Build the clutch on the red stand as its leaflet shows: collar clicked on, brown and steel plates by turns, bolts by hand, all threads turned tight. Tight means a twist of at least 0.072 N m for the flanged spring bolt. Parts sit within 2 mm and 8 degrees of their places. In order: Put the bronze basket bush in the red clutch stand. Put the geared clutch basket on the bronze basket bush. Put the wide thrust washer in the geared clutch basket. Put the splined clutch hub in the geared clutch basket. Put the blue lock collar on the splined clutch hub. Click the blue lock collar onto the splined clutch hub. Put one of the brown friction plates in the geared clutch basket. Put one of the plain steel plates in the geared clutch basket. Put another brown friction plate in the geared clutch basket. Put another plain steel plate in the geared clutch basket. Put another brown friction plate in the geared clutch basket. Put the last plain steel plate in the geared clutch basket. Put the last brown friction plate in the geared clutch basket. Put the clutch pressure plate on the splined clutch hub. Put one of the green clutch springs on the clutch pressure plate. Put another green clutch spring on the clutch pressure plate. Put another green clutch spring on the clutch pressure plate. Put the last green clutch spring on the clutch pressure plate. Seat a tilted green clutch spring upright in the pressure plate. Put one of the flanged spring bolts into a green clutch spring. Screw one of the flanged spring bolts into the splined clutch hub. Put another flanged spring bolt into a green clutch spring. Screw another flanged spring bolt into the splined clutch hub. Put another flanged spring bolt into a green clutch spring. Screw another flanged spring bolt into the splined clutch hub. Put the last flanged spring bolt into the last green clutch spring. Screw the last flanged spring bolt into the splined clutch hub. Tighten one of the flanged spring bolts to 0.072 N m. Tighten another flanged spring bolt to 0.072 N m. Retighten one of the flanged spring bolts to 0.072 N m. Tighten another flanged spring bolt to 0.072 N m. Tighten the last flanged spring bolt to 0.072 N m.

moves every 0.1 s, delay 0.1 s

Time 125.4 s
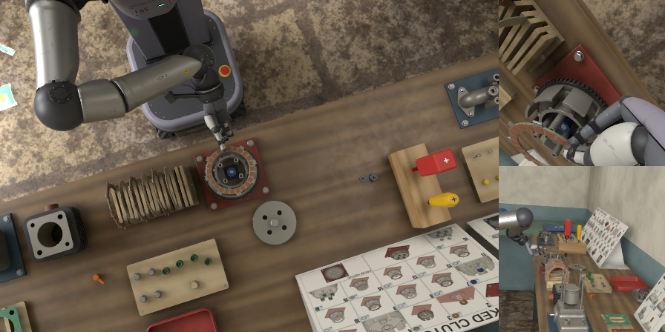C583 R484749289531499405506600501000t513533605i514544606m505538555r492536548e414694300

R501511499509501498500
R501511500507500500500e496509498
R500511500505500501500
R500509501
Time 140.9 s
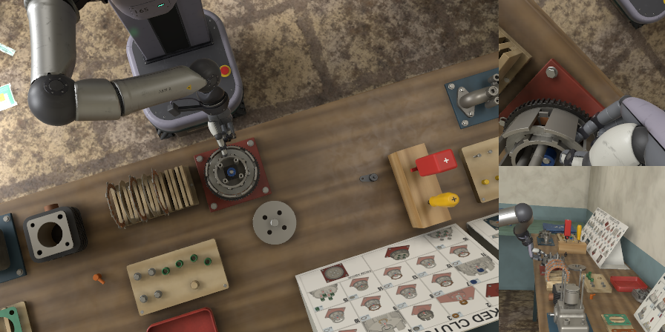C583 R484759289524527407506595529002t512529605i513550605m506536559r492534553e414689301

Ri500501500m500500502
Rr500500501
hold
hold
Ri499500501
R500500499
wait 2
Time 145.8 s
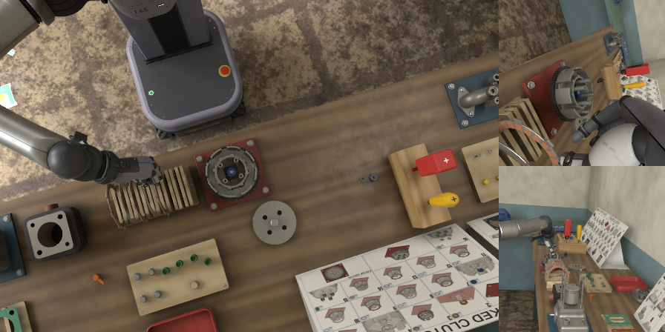C583 R445740270512592464595500530005t512526605i513552605m506536562r492534556e355703314

R501500500
R501500499501500501500
hold
hold
R501499500
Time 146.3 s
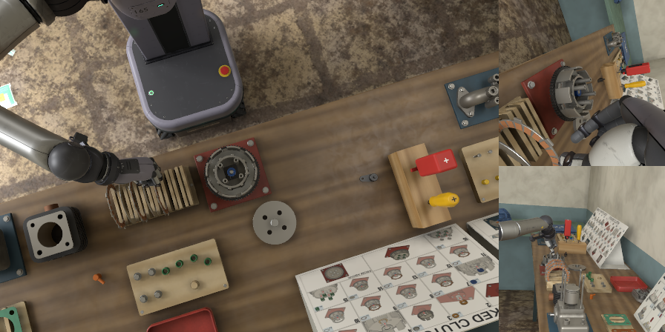C583 R445740269511593464595500530005t512526605i513552605m506536562r492534556e356703314

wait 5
R501499501
hold
hold
R500509502499500500500
R500519502e496510502
R500525502499500499500
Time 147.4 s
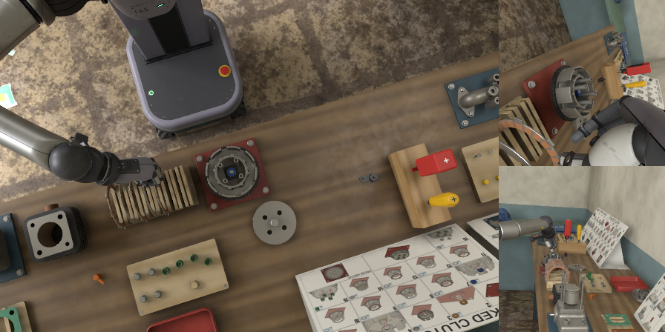C583 R445742269511593464595500530005t512526605i513552605m506536562r492534556e356703314

R501522501
R501515501
hold
hold
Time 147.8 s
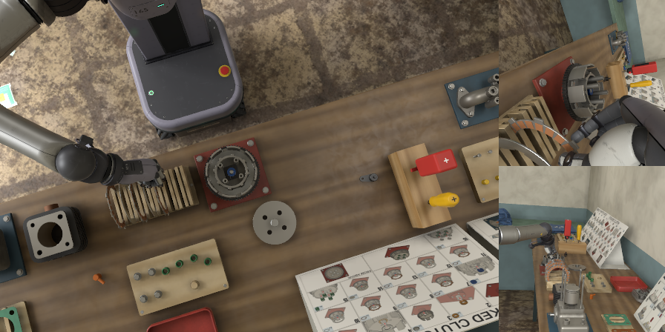C583 R445749269512592464595500530005t512526605i513552605m506536562r492534556e355706314

Rt501506500i500497500
Ri500496500
Rt500506500i500496500
Rt500506500i500495500
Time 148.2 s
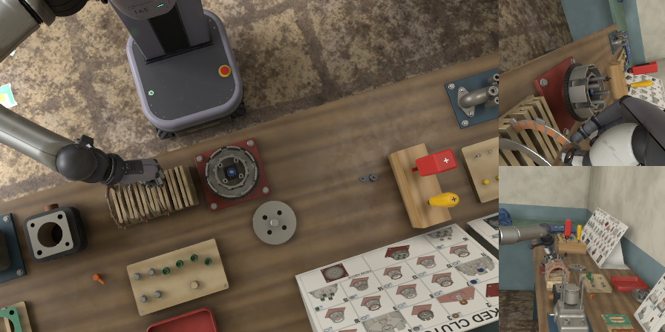C583 R445749269512592463595500530000t513531605i513550605m506536562r492534556e355706314

Rt500506499i501495500
Rt500505500i501495500
Rt500503499i500497499
Rt501507497i501493497m500500499r500500498
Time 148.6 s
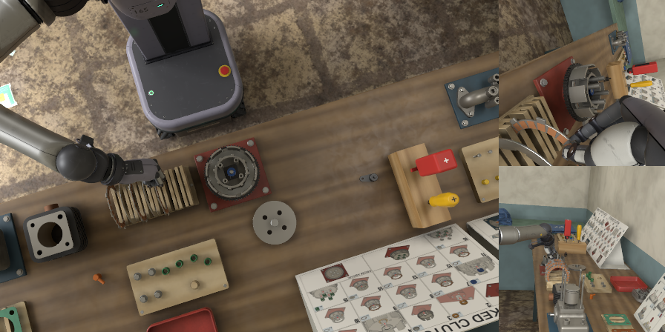C583 R445749269512592463595500530000t513534605i514547606m506536562r492534556e355706314

Rt501508497i501493497m500500497
Rt501510497i502492497r500500497
Rm500500497
Rm500500497r500500498
Rt501508497r500500498
hold
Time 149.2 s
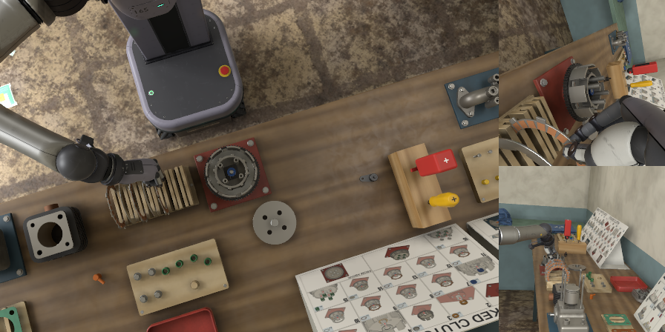C583 R445749269512592463595500530000t513535605i515546606m506537558r492534552e355706314

Rm500500498r500500498
R501495500
R501486501
R501472501m500501498r500501498
R501457501
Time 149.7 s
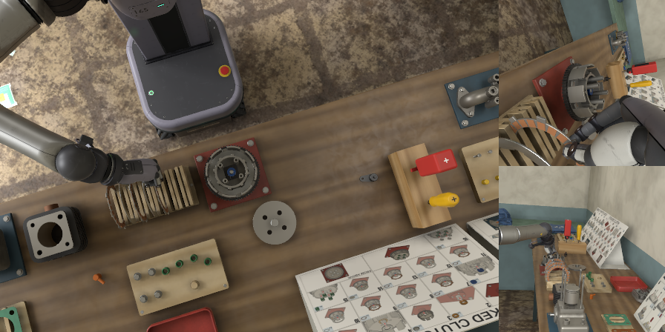C583 R445748269512592463595500530000t513535605i515546606m506537555r492534550e355706314

R500449501
R500447501
R504460503499498504500
R511480505497494510500e518487488
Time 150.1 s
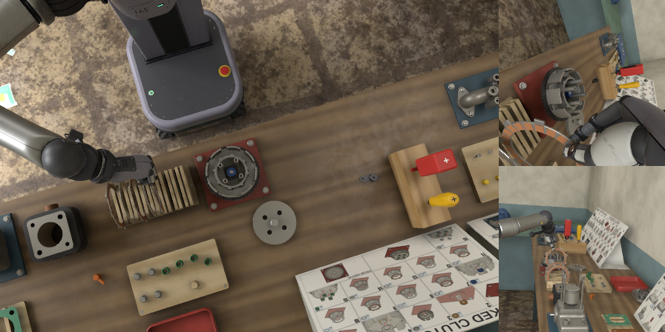C583 R444732269512592463595500530000t513535605i515546606m506538554r492535548e356701314

R518497508496490516500e525488483
R520506509495488519500
R521508510494487520500
R520508510493487520500
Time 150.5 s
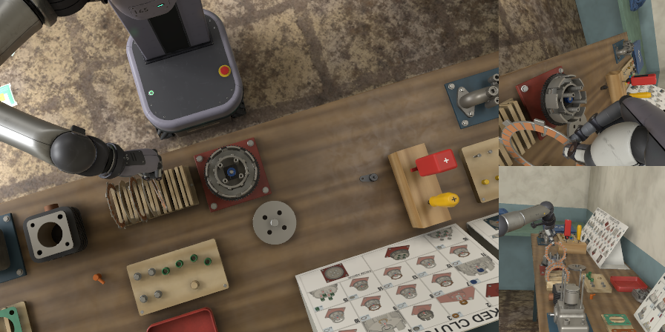C583 R449728271502592460591515539000t513535605i515546606m506538554r492535548e363696310

R520507511492487519500
R520507511491487519500
R520506511491487518500
R519505511490487518500e533488491
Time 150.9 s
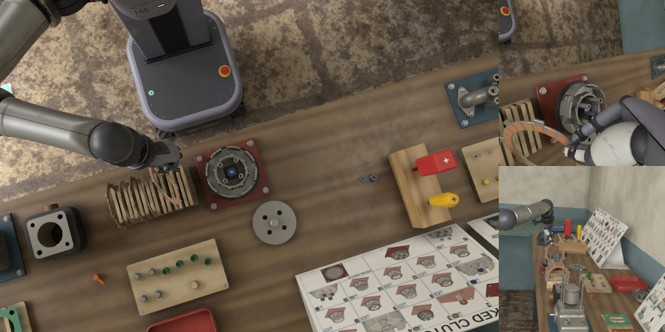C583 R455731274488586451578539550000t513535605i515546606m506538554r492535548e374691305

R519504511489487517500
R519502511488486516500
R518502511487486515500
R518502511486486515500
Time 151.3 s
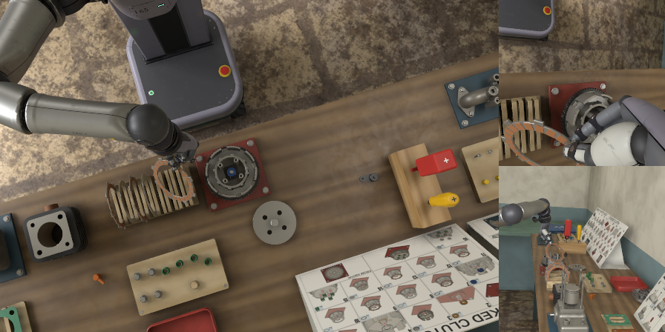C583 R461732277480576438559560554000t513535605i515546606m506538554r492535548e386686303

R517502511486486514500
R517501510485485512500t502508497r500501500
R516502510484485511500e523492501
R515502510484485510500
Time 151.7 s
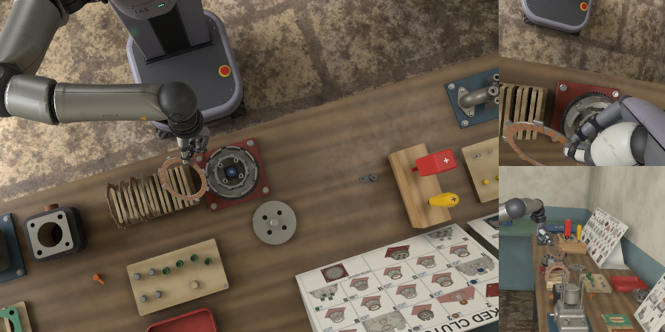C583 R467733280481561423539577551000t513535605i515546606m506538554r492535548e395681303

R515505510483485509500
R515507510483485508500
R515511510482485507500
R515513510482485507500
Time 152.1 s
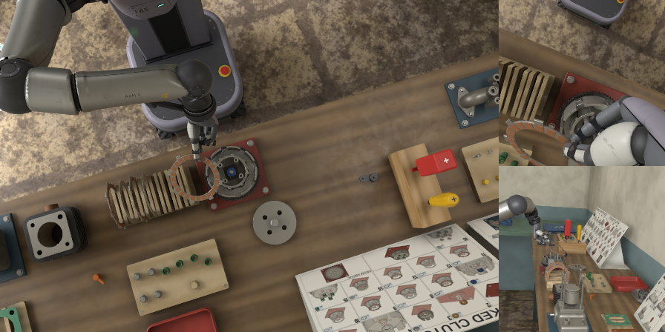C583 R472734283490542410521589539000t513535604i515546606m506538554r492536548e403679304

R514516509482484506500
R514518509482484505500e521503501
R514521509482484504500
R514523509482484503500
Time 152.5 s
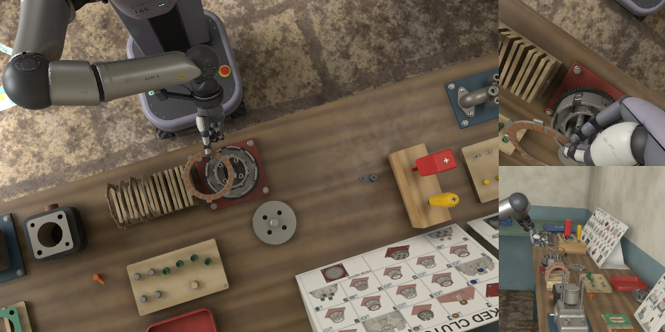C583 R477738286506521402509597522000t513535604i515546606m506538554r492536548e410678305

R513523508482484503500
R513524508482484503500
R511520507485487502500
R507513505491492501500e514509500
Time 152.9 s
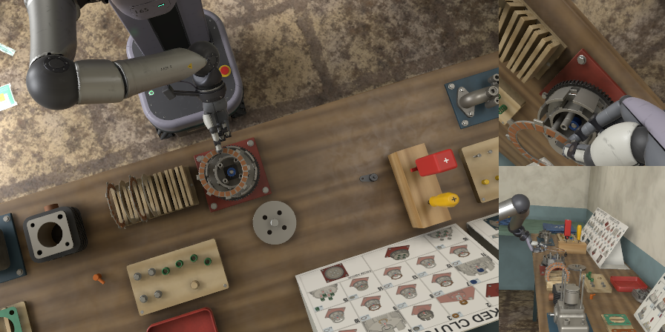C583 R482745288524500403503600501000t513535604i515546606m506538554r492536548e419680306

hold
hold
Rt502508498i500491497
hold
